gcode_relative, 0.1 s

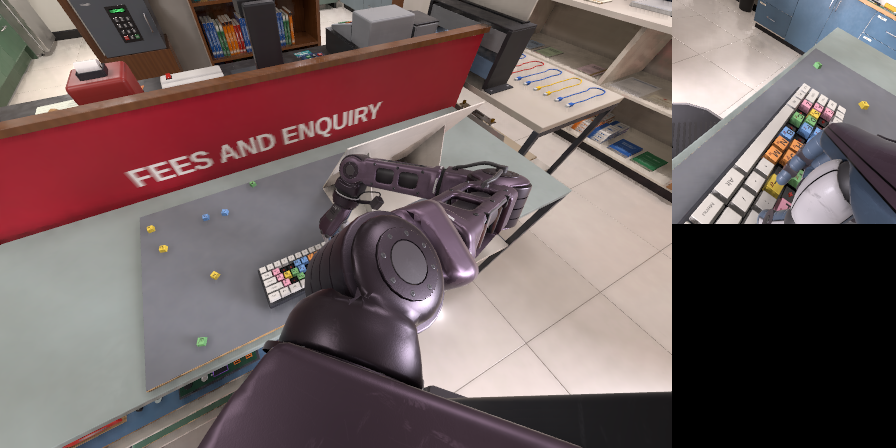R 158 -388 73, -28 8 -96, 67 73 -13, 15, tips 12 20 105, 12 58 106, 6 37 61, -8 34 54, -18 32 49. Base. Head -72 54. Camera 71 -73 624, 18 -55 -81, -95 -30 0

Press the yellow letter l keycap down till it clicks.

G91 G1 X-0.4 Y-0.3 Z-3.1 A0.0 B0.0 C0.0 S15.0
M100 (ring) 0.0 -0.1 1.0
M100 (little) -0.4 0.0 1.0
